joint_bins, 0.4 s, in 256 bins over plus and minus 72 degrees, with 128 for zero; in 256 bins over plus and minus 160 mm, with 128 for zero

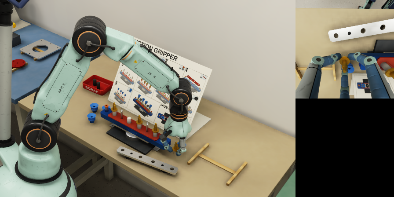R joints 33 14 108 8 49 -114, 361 -239 916, 0 1 -100, 24 97 1, 20, tips 0 -19 146, 16 9 146, -15 9 146. Torso joints 191. Base. Camera -428 -1112 1966, 49 65 -58, 81 -59 2

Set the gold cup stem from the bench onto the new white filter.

122 110 128 125 146 137 10 128 130 127 125 127 126 130 126 127 128 128 128 128
